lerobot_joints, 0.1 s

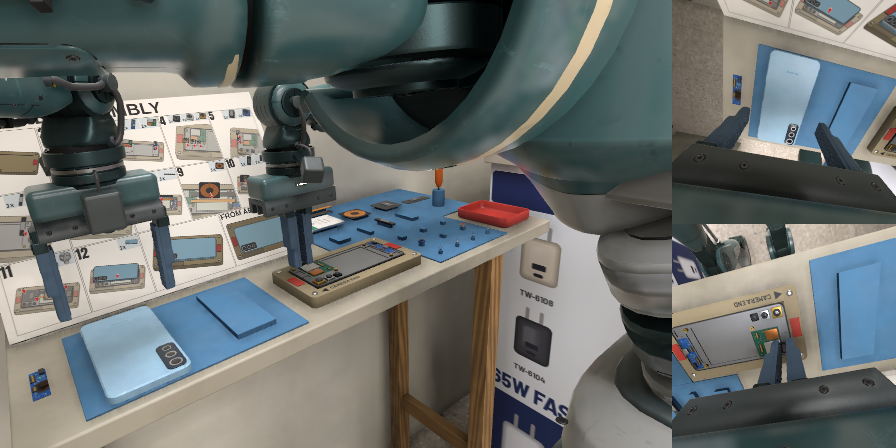R joints 72 -4 -82 85 -107 97 85, 374 107 40, -4 0 -100, -2 100 0, 8. L joints 86 79 -92 122 -94 86 43, 362 341 74, 0 0 -100, 1 -100 0, 92. Torso joints 381. Base. Camera -116 395 271, 77 -56 -31, -60 -80 -6
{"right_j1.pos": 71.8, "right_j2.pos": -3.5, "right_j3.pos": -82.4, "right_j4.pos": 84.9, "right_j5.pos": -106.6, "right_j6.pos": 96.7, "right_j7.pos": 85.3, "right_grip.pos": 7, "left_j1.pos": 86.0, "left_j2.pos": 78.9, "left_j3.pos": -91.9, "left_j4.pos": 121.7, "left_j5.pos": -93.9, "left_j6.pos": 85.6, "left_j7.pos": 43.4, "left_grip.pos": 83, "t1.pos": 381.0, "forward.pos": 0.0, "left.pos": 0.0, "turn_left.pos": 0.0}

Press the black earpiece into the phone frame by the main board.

{"right_j1.pos": 71.5, "right_j2.pos": -3.8, "right_j3.pos": -82.6, "right_j4.pos": 84.6, "right_j5.pos": -106.9, "right_j6.pos": 96.3, "right_j7.pos": 85.3, "right_grip.pos": 5, "left_j1.pos": 86.0, "left_j2.pos": 78.9, "left_j3.pos": -91.9, "left_j4.pos": 121.7, "left_j5.pos": -93.9, "left_j6.pos": 85.6, "left_j7.pos": 43.4, "left_grip.pos": 83, "t1.pos": 381.0, "forward.pos": 0.0, "left.pos": 0.0, "turn_left.pos": 0.0}
